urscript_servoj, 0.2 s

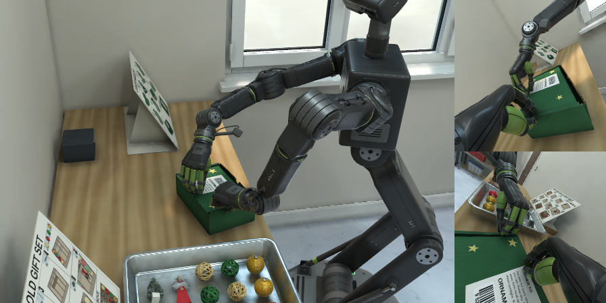R joints 69 -9 -82 49 99 -42 -39, 501 234 895, 0 23 -97, 13 96 23, 2, tips 17 41 124, 21 58 126, 4 57 125, -13 58 122, -28 60 109. L joints -51 125 -11 112 82 40 13, 408 307 891, 24 -33 -91, -75 53 -39, 4, tips 15 -37 124, 24 -56 125, 6 -57 125, -10 -40 66, -22 -39 60. Torso joints 442. Base. Camera 234 1507 1791, 12 -85 -51, -99 -16 2
servoj([1.2122, -0.1540, -1.4325, 0.8596, 1.7198, -0.7355, -0.6856]) # right
rq_move(251) # right
set_thumb([0.017, 0.041, 0.124]) # right
set_index([0.021, 0.058, 0.126]) # right
set_middle([0.004, 0.057, 0.125]) # right
set_ring([-0.013, 0.058, 0.122]) # right
set_little([-0.028, 0.060, 0.109]) # right
servoj([-0.8860, 2.1871, -0.1907, 1.9494, 1.4311, 0.6932, 0.2249]) # left
rq_move(243) # left
set_thumb([0.015, -0.037, 0.124]) # left
set_index([0.024, -0.056, 0.125]) # left
set_middle([0.006, -0.057, 0.125]) # left
set_ring([-0.010, -0.040, 0.066]) # left
set_little([-0.022, -0.039, 0.060]) # left
set_torso([0.442])
set_base([0.000, 0.000, 0.0000])

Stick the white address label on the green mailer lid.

servoj([1.2022, -0.1482, -1.4135, 0.8310, 1.7332, -0.7504, -0.7344]) # right
rq_move(234) # right
set_thumb([0.014, 0.034, 0.125]) # right
servoj([-0.9113, 2.1891, -0.1799, 1.9388, 1.4316, 0.6845, 0.2298]) # left
rq_move(247) # left
set_thumb([0.015, -0.037, 0.125]) # left
set_index([0.023, -0.056, 0.125]) # left
set_middle([0.006, -0.055, 0.126]) # left
set_little([-0.021, -0.039, 0.060]) # left
set_base([0.000, 0.000, -0.0002])
